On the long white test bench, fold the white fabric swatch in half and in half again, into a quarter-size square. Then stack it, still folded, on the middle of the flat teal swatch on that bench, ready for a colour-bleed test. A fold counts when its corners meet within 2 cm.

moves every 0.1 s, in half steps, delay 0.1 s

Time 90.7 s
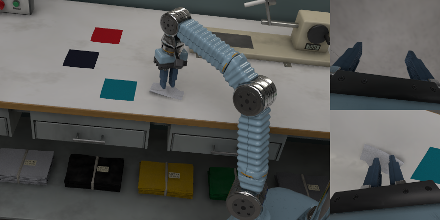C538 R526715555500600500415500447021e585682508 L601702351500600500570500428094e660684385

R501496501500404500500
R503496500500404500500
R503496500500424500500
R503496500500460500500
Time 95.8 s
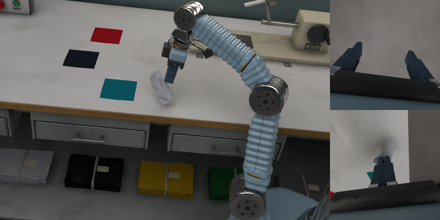C538 R526704546486599500494499400002e595681508 L601702351500600500570500428094e660684385

hold
hold
hold
hold
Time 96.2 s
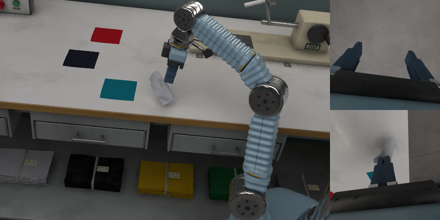C538 R526704546486599500494499400002e595681508 L601702351500600500570500428094e660684385

hold
hold
hold
hold
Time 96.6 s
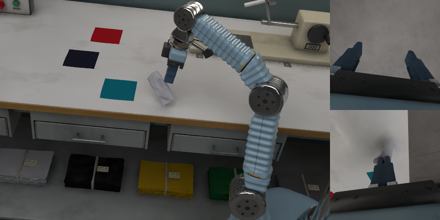C538 R526704546486599500494499400002e595681508 L601702351500600500570500428094e660684385

hold
hold
hold
hold
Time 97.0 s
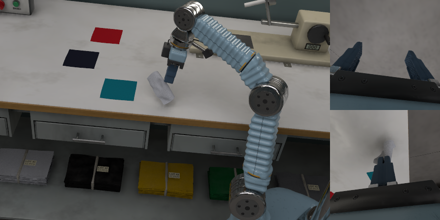C538 R526704546486599500494499400002e595681508 L601702351500600500570500428094e660684385

hold
hold
hold
R502500509514500498500
R500504518530500497500
